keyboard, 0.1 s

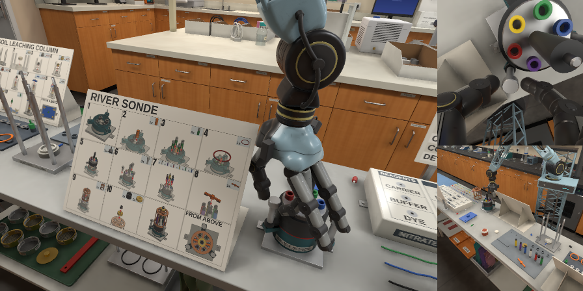R 134 349 386, 0 100 0, 64 0 -77, 30, tips 0 -27 176, 30 125 157, 0 26 178, -30 125 157. Base. Camera 480, 3 51 86, 100 -6 0

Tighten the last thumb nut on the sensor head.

> x6 thumb 0 4 0 middle 0 -3 0
